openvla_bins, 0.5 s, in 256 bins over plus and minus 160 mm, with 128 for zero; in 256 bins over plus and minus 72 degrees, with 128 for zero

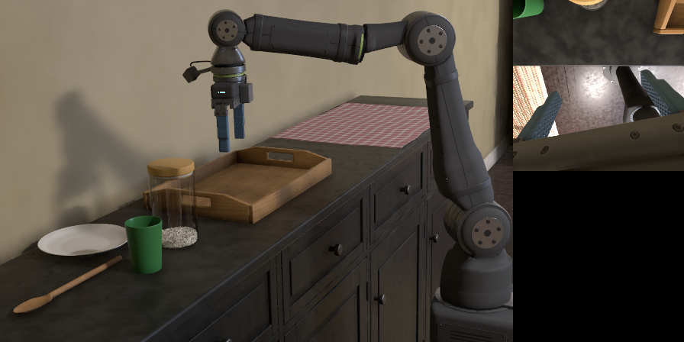R -50 -65 1644, 5 96 26, 23 -26 94, 110. Camera 604, -4 -96 -26

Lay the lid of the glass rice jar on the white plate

44 128 171 128 114 124 255
